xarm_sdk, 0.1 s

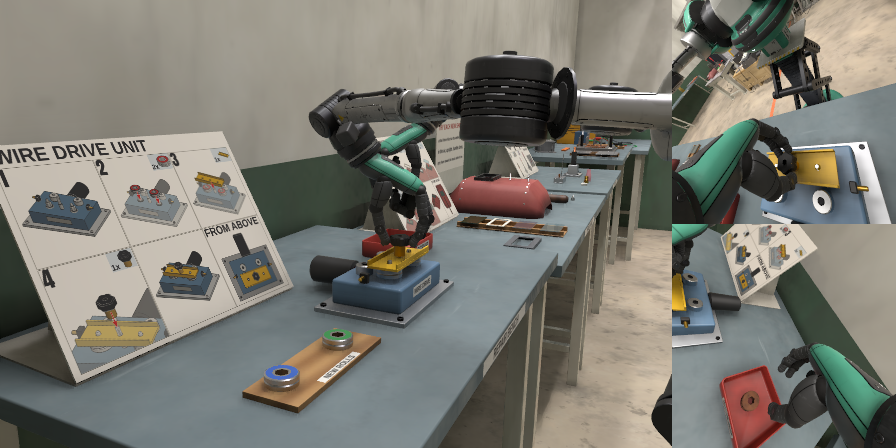R 680 -38 139, 0 0 -100, 67 74 0, 46, tips 15 16 125, 24 78 126, 6 77 126, -10 41 66, -21 39 59. L 523 213 104, 0 0 -100, 80 59 0, 28, tips 14 -24 124, 24 -67 126, 6 -67 125, -10 -43 56, -22 -42 51. Base. Camera 57 1016 319, 58 -79 -20, -80 -59 0
right.set_servo_cartesian([680.0, -37.7, 138.9, 179.8, 0.1, 137.9])
right.set_gripper_position(411)
right.move_thumb(14.8, 15.9, 124.5)
right.move_index(24.1, 77.5, 125.8)
right.move_middle(6.1, 77.2, 125.8)
right.move_ring(-10.3, 40.5, 66.3)
right.move_little(-21.4, 39.0, 59.4)
left.set_servo_cartesian([523.2, 213.4, 104.1, -179.9, -0.1, 126.4])
left.set_gripper_position(246)
left.move_thumb(14.2, -24.5, 123.9)
left.move_index(24.5, -67.2, 125.6)
left.move_middle(6.0, -67.4, 125.0)
left.move_ring(-9.8, -42.8, 55.7)
left.move_little(-21.9, -41.7, 51.0)
base.move(0.0, 0.0, 0.0)

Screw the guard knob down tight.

right.set_servo_cartesian([680.0, -37.0, 139.0, 179.9, 0.1, 137.9])
right.set_gripper_position(415)
right.move_thumb(14.7, 16.0, 124.5)
right.move_index(24.0, 77.9, 125.8)
right.move_ring(-10.3, 40.5, 66.4)
right.move_little(-21.0, 39.2, 58.6)
left.set_servo_cartesian([523.7, 213.8, 103.1, -179.9, -0.1, 146.7])
left.set_gripper_position(271)
left.move_thumb(14.8, -23.0, 123.9)
left.move_index(24.4, -68.4, 125.6)
left.move_middle(6.0, -69.5, 125.0)
left.move_ring(-10.7, -42.4, 55.8)
left.move_little(-21.4, -41.4, 51.4)
base.move(-0.1, 0.1, 0.0)
